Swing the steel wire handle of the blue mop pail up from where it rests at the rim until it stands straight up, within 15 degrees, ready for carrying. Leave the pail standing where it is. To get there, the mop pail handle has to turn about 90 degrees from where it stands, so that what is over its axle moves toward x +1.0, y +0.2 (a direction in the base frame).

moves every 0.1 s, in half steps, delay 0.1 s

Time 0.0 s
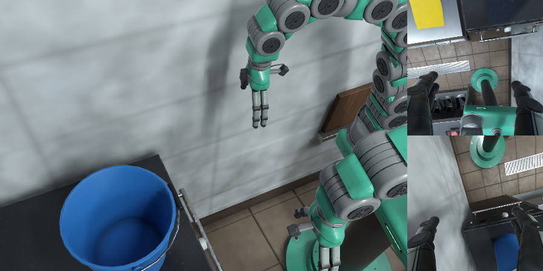C552 R541700436499600499523500403126t500425646i512574647m488574647e601623451 L565699332500600498477502597126t500575645i512426647m488426647e626623346

hold
R497500497501498502500t500506500i500494500m500494500
R496502491501494504500t500512500i500489500m500489500
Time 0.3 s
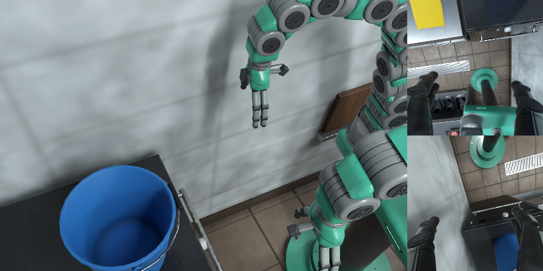C552 R540700436499600499524500403126t500425646i512573647m488573647e601623451 L565699332499600498477502597126t500575645i512426647m488426647e626623346

R489504482504486509500t500511500i500489500m500489500
R482506472508478516500t500509499i500490499m500490499
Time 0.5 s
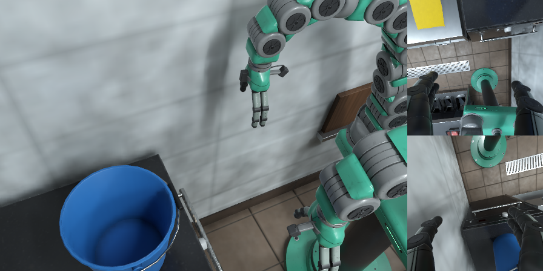C552 R540700435497600500526501404115t500434646i512565647m488565647e602623450 L565699332499600498477502597126t500575645i512426647m488426647e626623346

R475508461511468524500t500507500i500489500m500489500
R470510450513460527500t500506500i500489500m500489500
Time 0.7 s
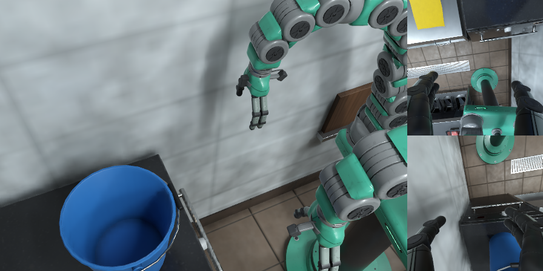C552 R537701432491600503535506407104t500439646i512559647m488559647e603623447 L565699332499600498477502597126t500575645i512426647m488426647e626623346

R464510441515456531500t500506500i500488500m500488500
R463512437515454533500t500506500i500489500m500489500
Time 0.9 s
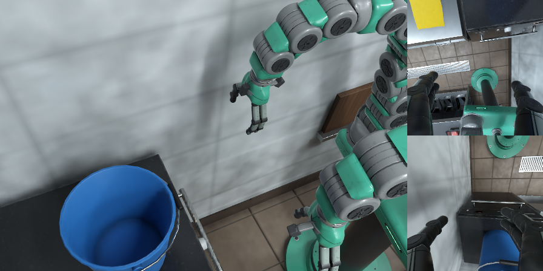C552 R533702426480598506548515414093t500442646i512553647m488553647e606624442 L565699332499600498477502597126t500575645i512426647m488426647e626623346

R465512439515454533500t500507500i500489500m500489500
R468514442515454533500t500508500i500495500m500495500
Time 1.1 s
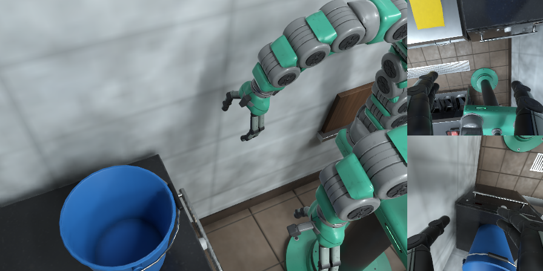C552 R529703420468594507559526424083t500446646i512546647m488546647e609625436 L565699332499600498477502597126t500575645i512426647m488426647e626623346

R466514443514454536500t500509500i500496500m500496500
R462514442514452536500t500509500i500498500m500498500
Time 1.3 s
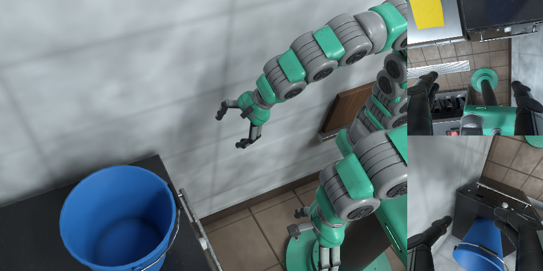C552 R525704414456590506567537436074t500451646i512542647m488542647e612626432 L565699332499600498477502597126t500575645i512426647m488426647e626623346

R461514440515452533500t500500499i500496500m500496500
R459512440515452533500t500508499i500489499m500489499
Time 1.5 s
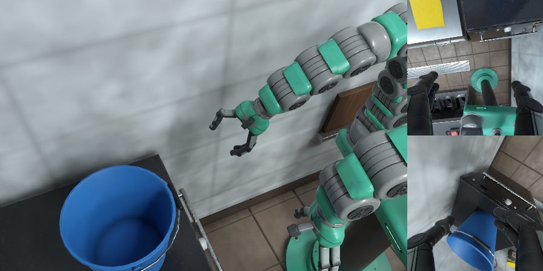C552 R520706407445583502572549450068t500456646i512541647m488541647e615628428 L565699332499600498477502597126t500575645i512426647m488426647e626623346

R462514444513452534500t500501500i500499500m500499500
R464516443513452534500t500506500i500498500m500498500
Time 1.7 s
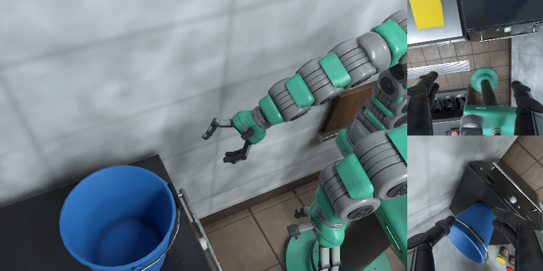C552 R515707401436577497573560466061t500458645i512536646m488536646e616631426 L565699332499600498477502597126t500575645i512426647m488426647e626623346

R464518443515454533500t500500501i500505500m500505500
R462516444513454534500
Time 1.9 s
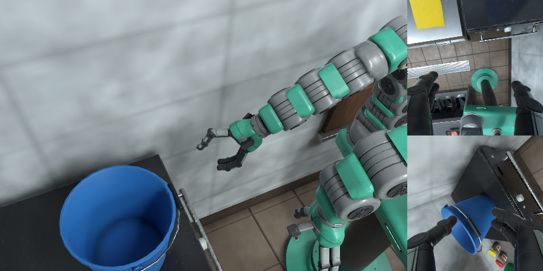C552 R511708395428569490570569482060t500459645i512537647m488537647e616633424 L565699332499600498477502597126t500575645i512426647m488426647e626623346

R461512446513454534500t500499500
R462514450512456530500
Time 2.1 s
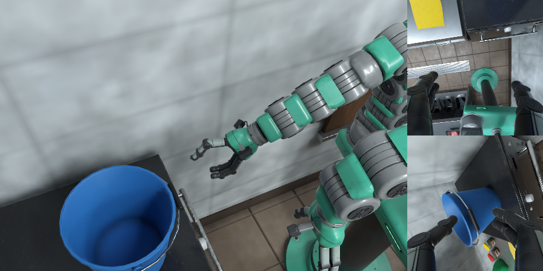C552 R507709388423561481562578496063t500459646i512539646m488539646e614637422 L565699332499600498477502597126t500575645i512426647m488426647e626623346

R468512457511462526500
R474508465508470523500
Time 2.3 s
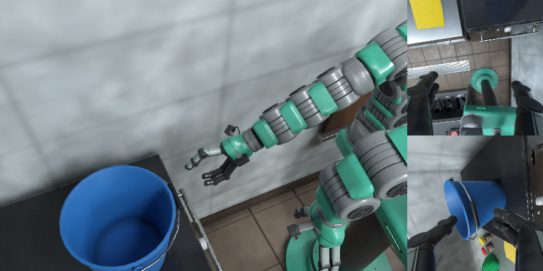C552 R503710383421554472554584509064t500459646i512540646m488540646e611640421 L565699332499600498477502597126t500575645i512426647m488426647e626623346

R483504474505478517500
R490504484503484510500
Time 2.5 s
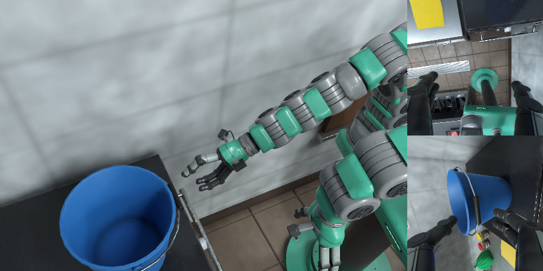C552 R501711379420550466547587517064t500459646i512540646m488540646e608643420 L565699332499600498477502597126t500575645i512426647m488426647e626623346

R494502493
R498502499501496502500
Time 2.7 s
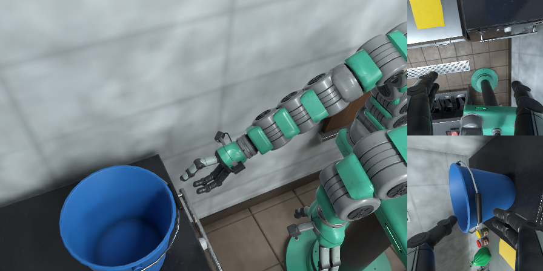C552 R500711377420548463544588520064t500459646i512540646m488540646e607644421 L565699332499600498477502597126t500575645i512426647m488426647e626623346

hold
hold
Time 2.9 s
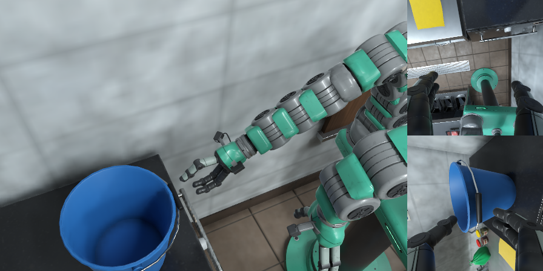C552 R499711377420547462543588520064t500459646i512540646m488540646e606644421 L565699332499600498477502597126t500575645i512426647m488426647e626623346

R498502501
R493504496
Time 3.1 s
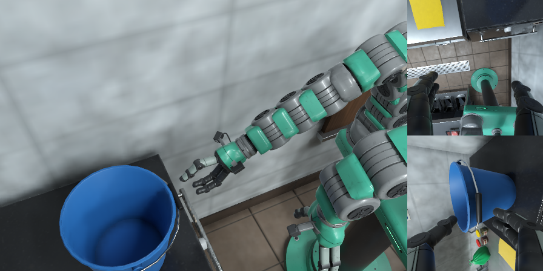C552 R499711377420547462543588520064t500459646i512540646m488540646e606644421 L565699332499600498477502597126t500575645i512426647m488426647e626623346

R485506491
R474510486
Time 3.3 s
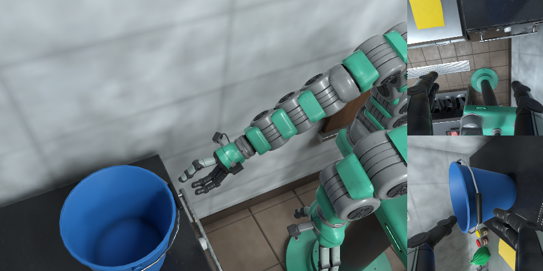C552 R498712377421547462543588520064t500459646i512540646m488540646e605644421 L565699332499600498477502597126t500575645i512426647m488426647e626623346

R464512483
R462514481
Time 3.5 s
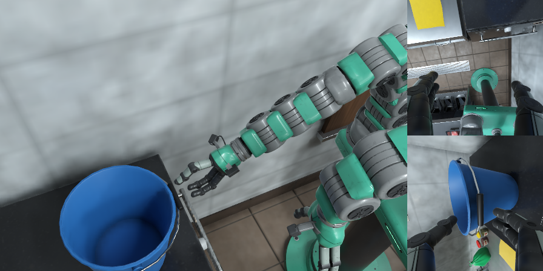C552 R495713375421548462543588520064t500459646i512540646m488540646e603646420 L565699332499600498477502597126t500575645i512426647m488426647e626623346

R463514485
R466512488
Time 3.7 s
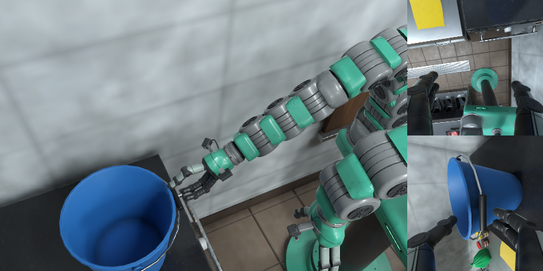C552 R491714373421548462543588520064t500459646i512540646m488540646e598648419 L565699332499600498477502597126t500575645i512426647m488426647e626623346

R472510489
R481508491
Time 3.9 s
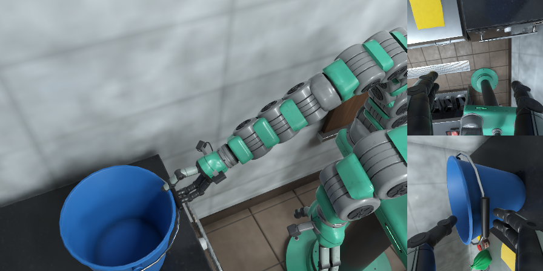C552 R487716372421548462543588521064t500459646i512540646m488540646e595649418 L565699332499600498477502597126t500575645i512426647m488426647e626623346

R490502492
R497486497
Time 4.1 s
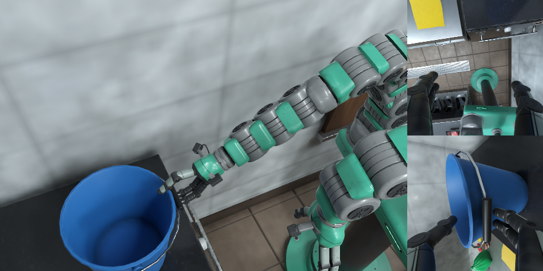C552 R486716371421548462543588520064t500459646i512540646m488540646e593651418 L565699332499600498477502597126t500575645i512426647m488426647e626623346

R504468499
R502456499
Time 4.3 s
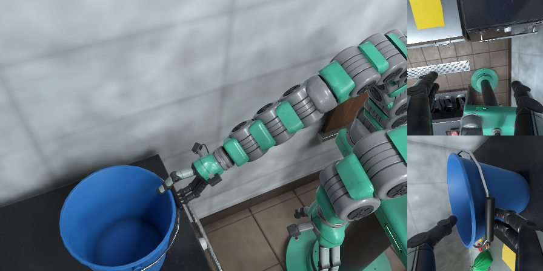C552 R486715371421548462543588521064t500459646i512540646m488540646e592650418 L565699332499600498477502597126t500575645i512426647m488426647e626623346

R497448497
R492440494
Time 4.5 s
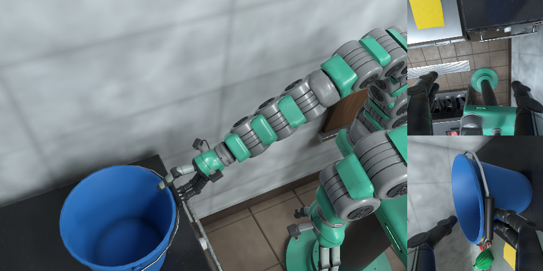C552 R486710371421547462543588520064t500459646i512540646m488540646e593648420 L565699332499600498477502597126t500575645i512426647m488426647e626623346

R486430487
R477426483
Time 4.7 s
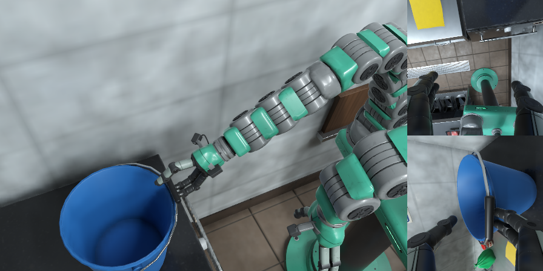C552 R485703370421547462543588520064t500459646i512540646m488540646e592645423 L565699332499600498477502597126t500575645i512426647m488426647e626623346

R468426480e477488506
R458426480500502500500e472496495
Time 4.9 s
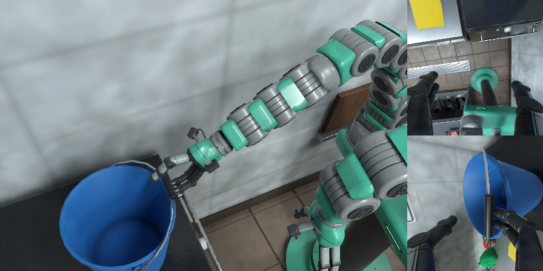C552 R482695368421548462543588521064t500459646i512540646m488540646e590643426 L565699332499600498477502597126t500575645i512426647m488426647e626623346

R451430480
R446442477
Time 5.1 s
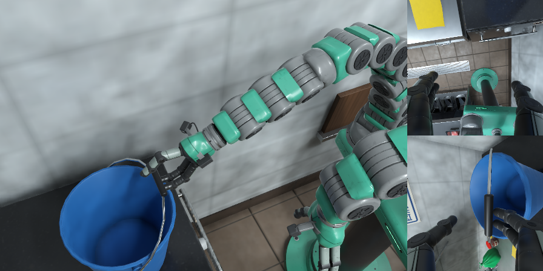C552 R477688366421549462544587521064t500459646i512540646m488540646e587642426 L565699332499600498477502597126t500575645i512426647m488426647e626623346

R450454476501502502500
R466468482
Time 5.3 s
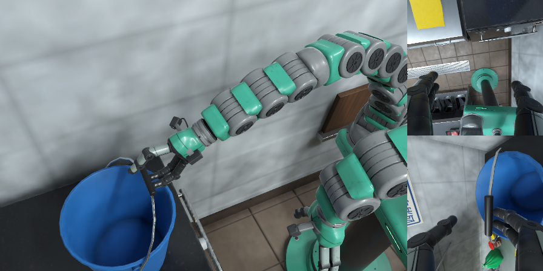C552 R472682364422549462545587521064t500459646i512540646m488540646e582644424 L565699332499600498477502597126t500575645i512426647m488426647e626623346

R482486488
R490494494
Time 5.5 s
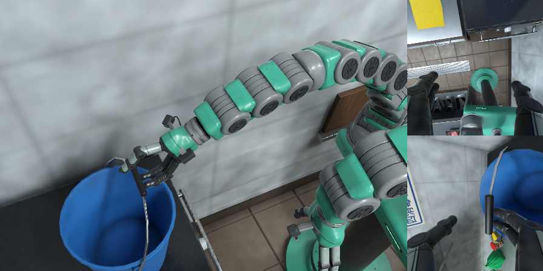C552 R469679363421549462544587521064t500459646i512540646m488540646e579646421 L565699332499600498477502597126t500575645i512426647m488426647e626623346

R493496496
R493496498
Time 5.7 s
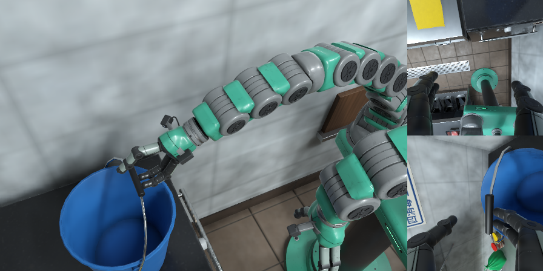C552 R468679362421549463544587521064t500459646i512540646m488540646e579647419 L565699332499600498477502597126t500575645i512426647m488426647e626623346

R493492498
R493490498
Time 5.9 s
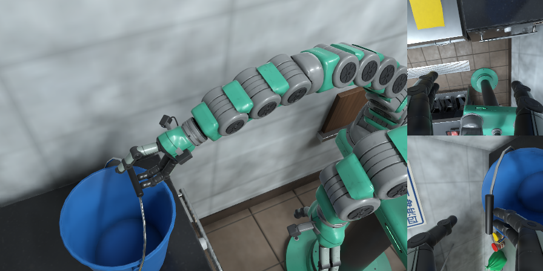C552 R467679362421549463544587521064t500459646i512540646m488540646e578647419 L565699332499600498477502597126t500575645i512426647m488426647e626623346

R493492498e495496495
R493498498e495494495
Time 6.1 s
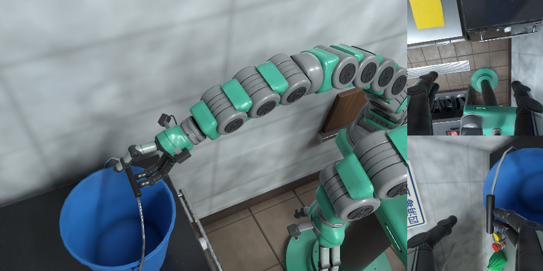C552 R466677362421548463544588521064t500459646i512540646m488540646e578647418 L565699332499600498477502597126t500575645i512426647m488426647e626623346

R491502498e493500496
R491488498e493498496 L500500500
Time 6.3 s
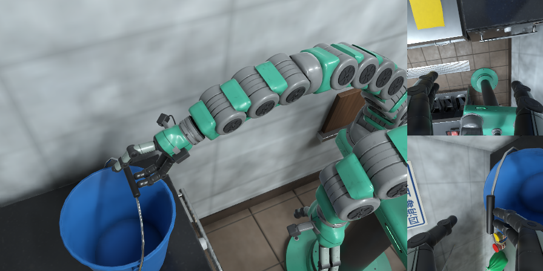C552 R466677361421548463544588521064t500459646i512540646m488540646e577647418 L565699332499600498477502597126t500575645i512426647m488426647e626623346

R487468506499502502500e494494500
R487462507497502505500 L500500500
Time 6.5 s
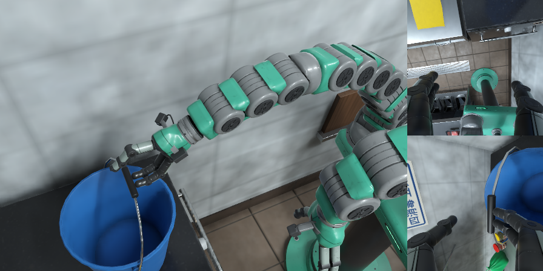C552 R465675362420548463544588520064t500459646i512540646m488540646e577647417 L565699332499600498477502597126t500575645i512426647m488426647e626623346

R490480501
R496506491500498500500e489516499
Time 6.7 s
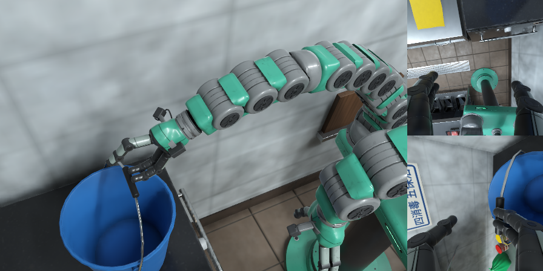C552 R463671362419547464542588519064t500459646i512540646m488540646e576646417 L565699332499600498477502597126t500575645i512426647m488426647e626623346

R496528486501496496500e483530498
R483532482503496495500e461550502
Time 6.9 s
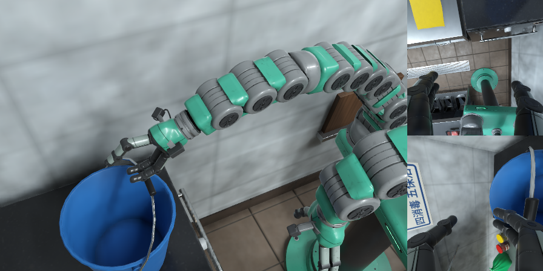C552 R463672362419547464542588519064t500459646i512540646m488540646e575647417 L565699332499600498477502597126t500575645i512426647m488426647e626623346

R469520477
R468502480 L500500500
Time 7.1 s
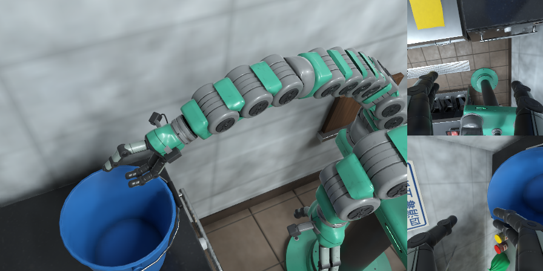C552 R461675359421549464544587521064t500459646i512540646m488540646e572651416 L565699332499600498477502597126t500575645i512426647m488426647e626623346

R474492486
R481500493
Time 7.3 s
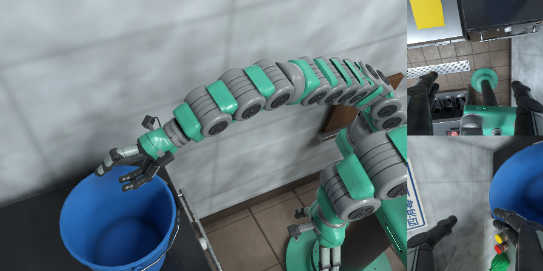C552 R458674357421549463544587521064t500459646i512540646m488540646e566657416 L565699332499600498477502597126t500575645i512426647m488426647e626623346

R488498495
hold
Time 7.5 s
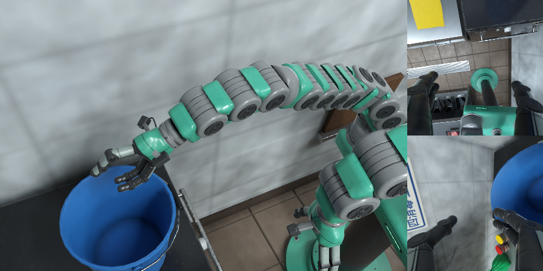C552 R456674357421549463544587521064t500459646i512540646m488540646e562661415 L565699332499600498477502597126t500575645i512426647m488426647e626623346

hold
R500498500
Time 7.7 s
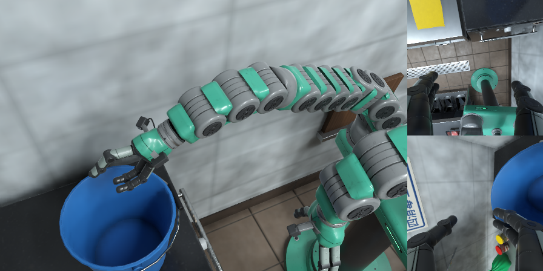C552 R455674357421549463544587521064t500459646i512540646m488540646e561663415 L565699332499600498477502597126t500575645i512426647m488426647e626623346

hold
R502500501
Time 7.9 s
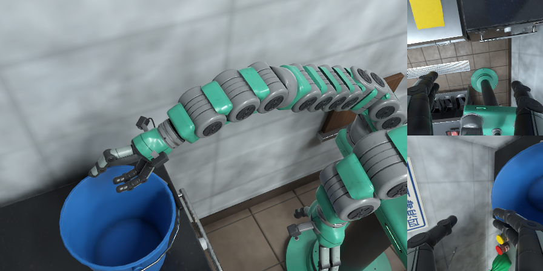C552 R455674357421549463544587521064t500459646i512540646m488540646e561662415 L565699332499600498477502597126t500575645i512426647m488426647e626623346

R512498507e512490513
R526498512498502499500e529474517
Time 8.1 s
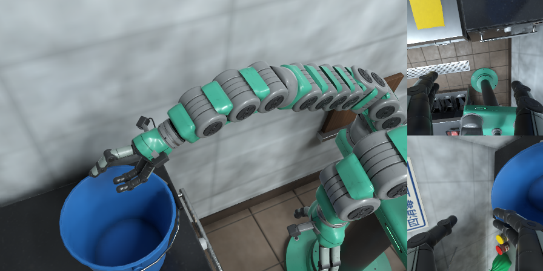C552 R456674357421549463544587521064t500459646i512540646m488540646e561662415 L565699332499600498477502597126t500575645i512426647m488426647e626623346

R535502516
R541500516498502501500 L500500500
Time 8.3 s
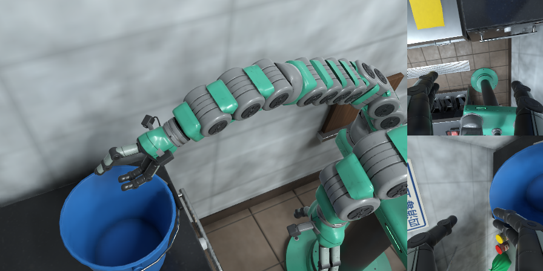C552 R459674358421548463544587520064t500459646i512540646m488540646e564660417 L565699332499600498477502597126t500575645i512426647m488426647e626623346

R544504519500504500500
R544502519499504498500 L500500500
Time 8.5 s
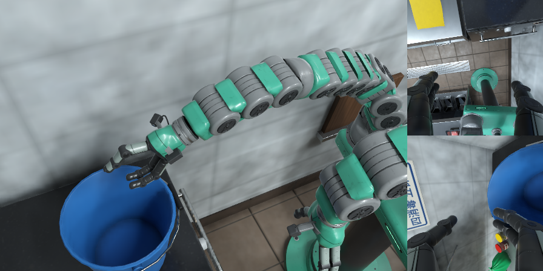C552 R463674360420547463544588519064t500459646i512540646m488540646e571654418 L565699332499600498477502597126t500575645i512426647m488426647e626623346

R542502518499504498500
R538508517499504498500
